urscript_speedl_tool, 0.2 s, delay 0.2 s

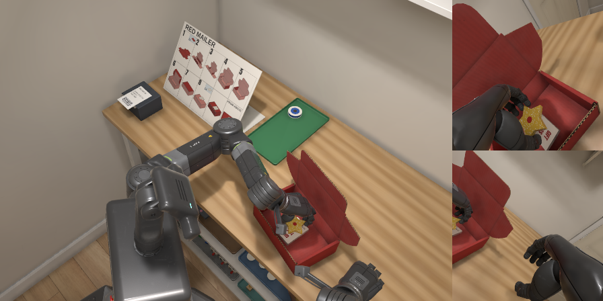R 302 1014 392, 16 97 16, 68 -23 70, 44, tips 15 17 124, 21 77 125, 4 76 125, -12 77 121, -27 79 110. L 200 1141 629, 1 100 3, -98 1 -22, 55, tips 15 -12 124, 21 -82 125, 4 -82 125, -13 -76 121, -28 -78 109. Base. Camera 2045, -1 78 63, 100 1 0

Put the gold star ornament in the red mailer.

speedl(in_tool([-0.002, -0.001, 0.000, 0.00, 0.00, 0.00]), a=5) # right
rq_move(140) # right
set_thumb([0.000, 0.000, 0.000]) # right
set_index([0.000, 0.000, 0.000]) # right
set_middle([0.000, 0.000, 0.000]) # right
set_ring([0.000, 0.000, 0.000]) # right
set_little([0.000, 0.000, 0.000]) # right
speedl(in_tool([0.052, -0.021, 0.134, 0.00, 0.00, 0.00]), a=5) # left
rq_move(149) # left
set_thumb([0.000, 0.000, 0.000]) # left
set_index([0.000, 0.000, 0.000]) # left
set_middle([0.000, 0.000, 0.000]) # left
set_ring([0.000, 0.000, 0.000]) # left
set_little([0.000, 0.000, 0.000]) # left
set_base([0.000, 0.000, 0.00])
